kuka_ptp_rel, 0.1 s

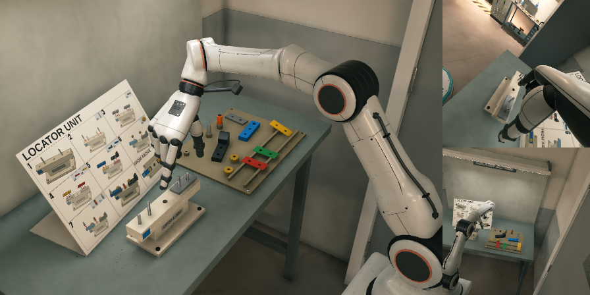R joints 4 35 69 4 105 -141, 660 84 135, -1 1 -100, -14 99 2, 98, tips 21 -15 175, 21 147 177, 9 62 106, -14 57 93, -30 55 85. Torso joints 455. Camera -33 748 882, 52 -62 -58, -76 -65 0

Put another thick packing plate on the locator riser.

PTP_REL {A1 1.17, A2 -0.17, A3 0.38, A4 1.16, A5 -1.54, A6 2.17}
GRIP(78.5)
SET_thumb({thumb_x 0.0, thumb_y 4.9, thumb_z -0.3})
SET_index({index_x 0.0, index_y -4.8, index_z 0.1})
